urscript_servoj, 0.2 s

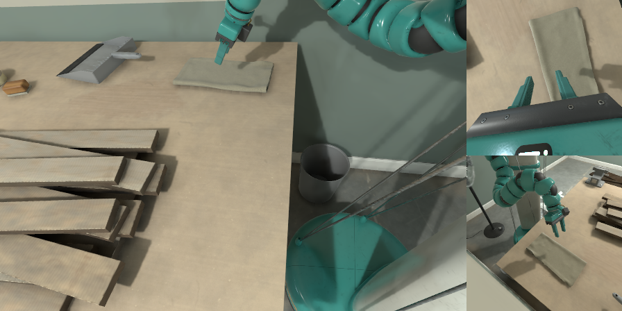R joints -47 12 31 29 60 -38 29, 594 146 945, 39 22 -89, 58 -81 5, 45. Torso joints 668. Camera 15 465 1318, 55 -29 -79, -56 -82 -9
servoj([-0.8230, 0.2061, 0.5358, 0.4997, 1.0399, -0.6585, 0.5033])
rq_move(151)
set_torso([0.668])

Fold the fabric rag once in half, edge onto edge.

servoj([-0.9393, 0.2098, 0.5238, 0.4925, 0.9352, -0.6538, 0.5898])
